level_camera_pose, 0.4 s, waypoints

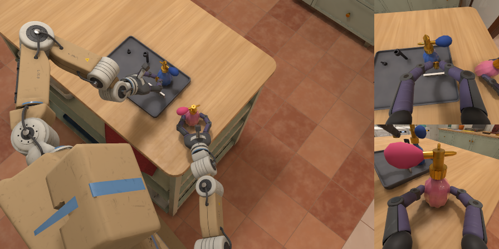R 83 1259 590, -13 34 93, 99 1 14, 47, tips 0 -31 145, 0 32 146. L -48 1180 698, 52 64 57, 74 0 -68, 10, tips 0 12 146, 0 -14 146. Base. Camera 1298, 5 91 41, 100 -5 0
R521815397487534593599501514047t500500500i500500500 L488795425552564557574500432010t500500500i500500500 B500500500

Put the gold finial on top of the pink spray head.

R521815397487534593599501514032t500517495i500476493 L504788408563564544557500418000t500492497i500512496
